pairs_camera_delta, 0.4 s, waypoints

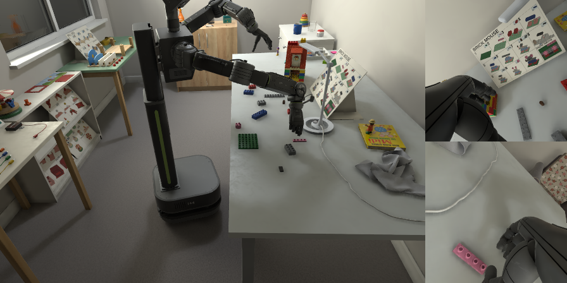R 403 -43 1361, 6 75 66, -6 66 -74, 16, tips 14 19 90, 14 59 91, 5 36 62, -9 33 56, -18 32 50. L 271 -509 1575, 6 83 55, -97 18 -16, 81, tips 13 10 103, 18 -89 104, 3 -90 105, -11 -90 102, -24 -88 86. Base. Camera 1527, -6 -83 -55

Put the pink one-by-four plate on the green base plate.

R: position x=+16 y=+44 z=+31 rotation rx=-0.2 ry=+0.3 rz=-0.3 grip=+1 thumb thumb_x=+0 thumb_y=+0 thumb_z=+0 index index_x=+0 index_y=+1 index_z=+0 middle middle_x=+0 middle_y=+0 middle_z=+0 ring ring_x=+0 ring_y=+0 ring_z=+0 little little_x=+0 little_y=+0 little_z=+1 | L: position x=+0 y=+0 z=+0 | base forward=+0 left=+0 turn_left=+0.0
